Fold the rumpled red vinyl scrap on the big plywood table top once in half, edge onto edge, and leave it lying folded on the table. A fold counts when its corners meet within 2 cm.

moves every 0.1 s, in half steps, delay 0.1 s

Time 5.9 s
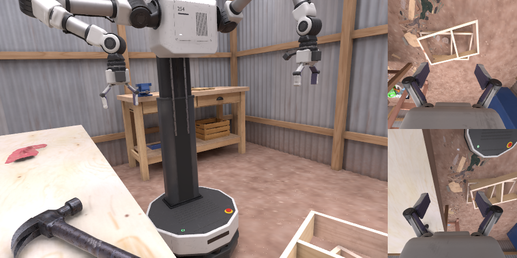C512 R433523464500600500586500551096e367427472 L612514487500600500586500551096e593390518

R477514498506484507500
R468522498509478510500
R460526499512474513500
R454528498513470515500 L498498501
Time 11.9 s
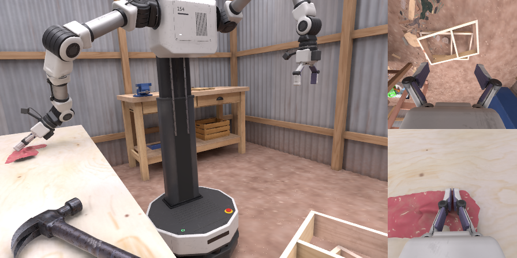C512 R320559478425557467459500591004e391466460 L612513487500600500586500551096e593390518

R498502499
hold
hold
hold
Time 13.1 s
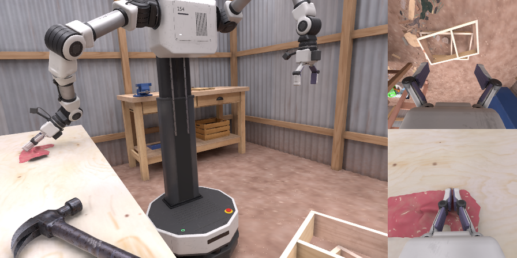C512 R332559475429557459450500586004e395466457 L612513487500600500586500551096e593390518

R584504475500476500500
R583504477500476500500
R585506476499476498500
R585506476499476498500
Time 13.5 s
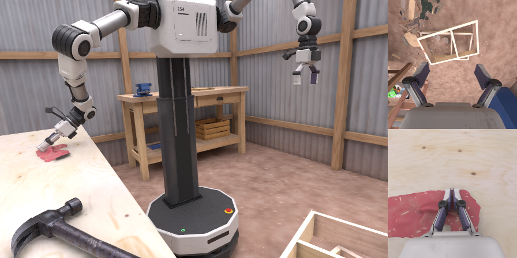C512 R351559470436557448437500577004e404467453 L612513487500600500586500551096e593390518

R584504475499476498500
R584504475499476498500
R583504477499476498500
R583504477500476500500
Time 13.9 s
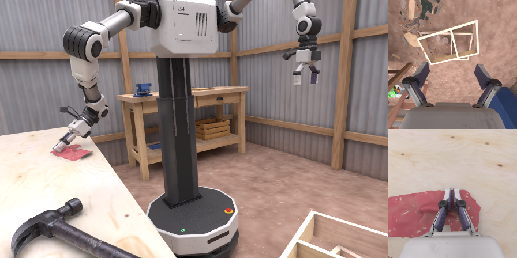C512 R369559465446557438425500566004e414469450 L612513487500600500586500551096e593390518

R577504479500478500500
R569504481499480498500
R552504486499484498500
R536504488499490498500
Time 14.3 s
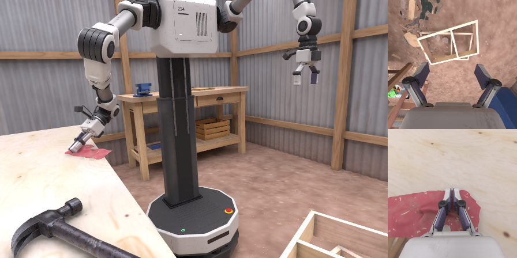C512 R386559461456557431415500553004e425471447 L612514487500600500586500551096e593390518

R519504493499494498500
hold
hold
hold
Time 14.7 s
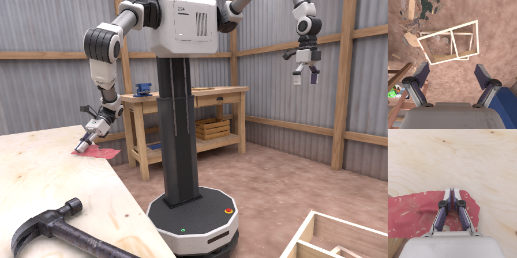C512 R391559459460557428413500549004e429472447 L612513487500600500586500551096e593390518

R502486506
R510470514500500500500
R525468522496496509500
R541478528491494519540
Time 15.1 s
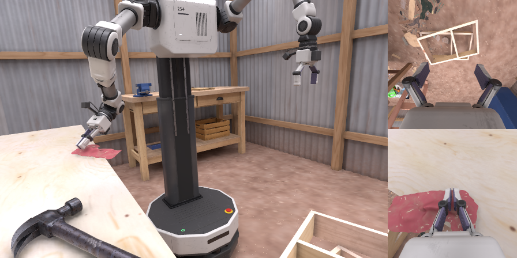C512 R393555461460557428413500549004e428470446 L612513487500600500586500551096e593390518

R552490529489492526540
R556502528487492528540
R556508528486492531540
R556508528486492531540
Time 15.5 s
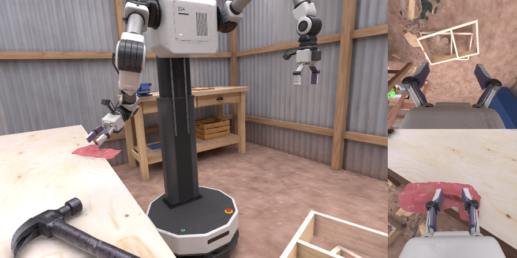C512 R405553468455542421411486544050e449481452 L612514487500600500586500551096e593390518

R553508527487492528537
R548512524487492528500
R533522514488494530500
R515532502488496530500
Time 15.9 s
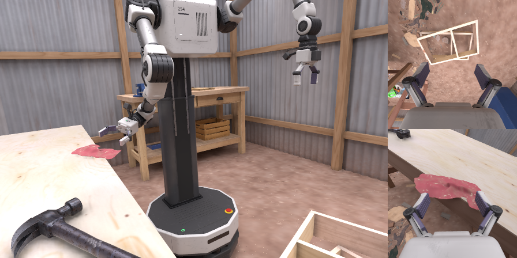C512 R416555473453524415413470540096e470491465 L612513487500600500586500551096e593390518

R505534496489496528500
R501530496492498525500
R501522498495498518500
R501516498497498513500
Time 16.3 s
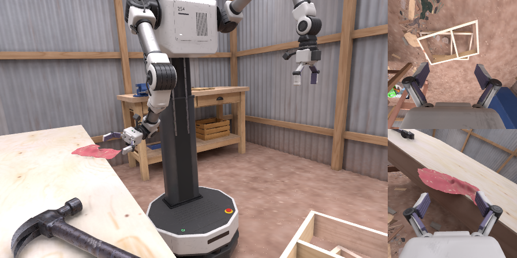C512 R418562472451507413420456542096e471498475 L612513487500600500586500551096e593390518

hold
R498504501
hold
hold
R491500490
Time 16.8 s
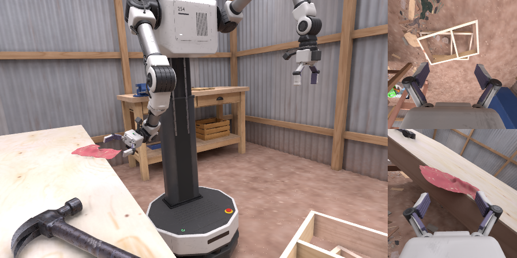C512 R418563472451504413422453541096e470500477 L612513487500600500586500551096e593390518

R486500479498500499500
R478500467
R472500460497500497500
R472500458
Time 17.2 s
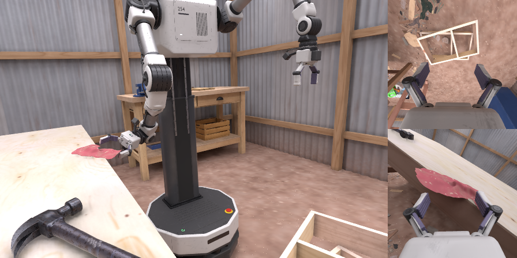C512 R415563466451504413422454542095e467500474 L612513487500600500586500551096e593390518

R474498459499500496500
R474498459498500494500
R475500463496500495500
R482502480495500489500
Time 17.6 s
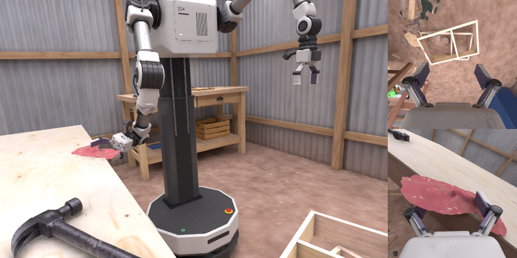C512 R409563457451503413420457543096e461497468 L612513487500600500586500551096e593390518

R491502496493500483500
R495502504493500483500
R495504504494500485500
R494504502495500489500
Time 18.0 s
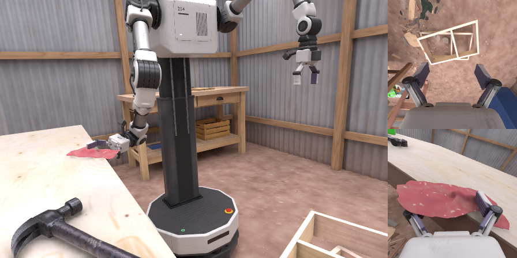C512 R407563456452505413416468545096e458496467 L612513487500600500586500551096e593390518

R496504501496500493500
hold
R498500501499500498500
hold
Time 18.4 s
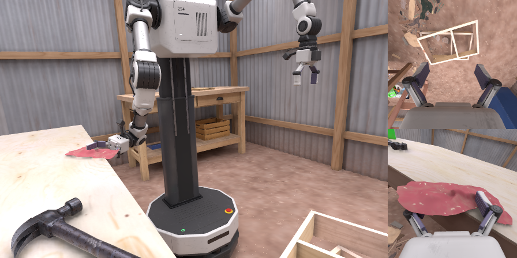C512 R407563456452505413415473545096e458497467 L612513487500600500586500551096e593390518

hold
R498502501
R498504501
R498508501
hold
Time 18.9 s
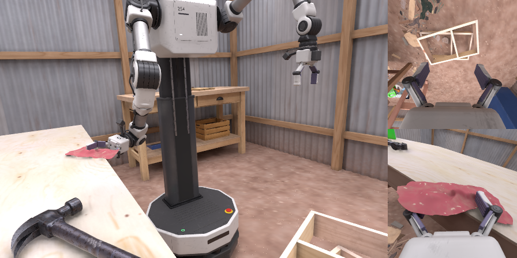C512 R407564456452505413415473545096e458496467 L612513487500600500586500551096e593390518

hold
R498504509501504498500
R498504517501508498500
R499504525499514498500
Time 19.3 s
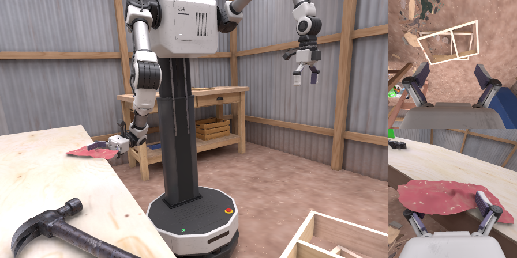C512 R407564457450505413416473547096e458497468 L612514487500600500586500551096e593390518

R498502530499516498500
R499504525499514498500
R498504517499510498500
hold
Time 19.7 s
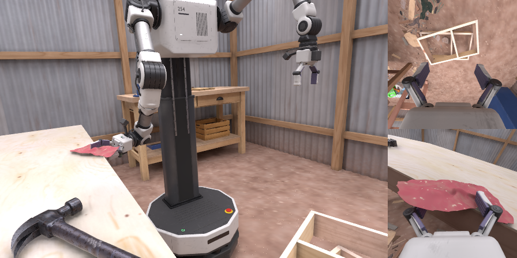C512 R407564462442505418421472554096e462497469 L612514487500600500586500551096e593390518

R497504505
hold
hold
R498500501501500502500
R501498502504498505500
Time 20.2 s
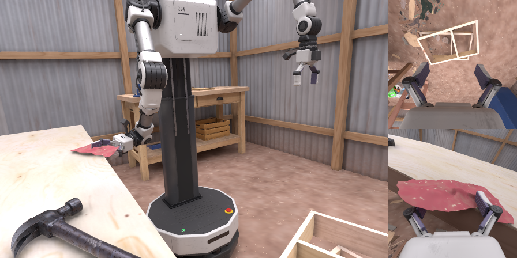C512 R407564463441505419421472555096e463497470 L612514487500600500586500551096e593390518

R502494501507498510500
R502492501511496516500
R502492499511496518500
R499492498508494514500
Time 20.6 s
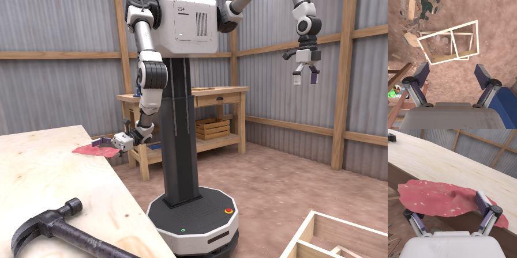C512 R408563463443504418423463552096e463497469 L612513487500600500586500551096e593390518

R493494490505490509500
R485498483501488504500
R485502483500490500500
R491502490500492500500
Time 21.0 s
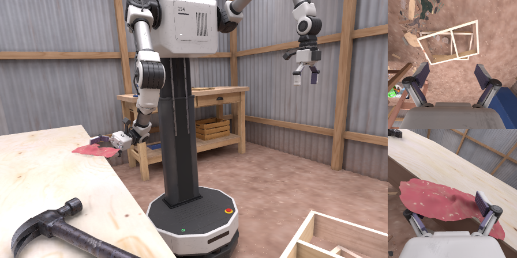C512 R407561461448504415423455545096e460497468 L612514487500600500586500551096e593390518

R495500495
hold
hold
R498502501
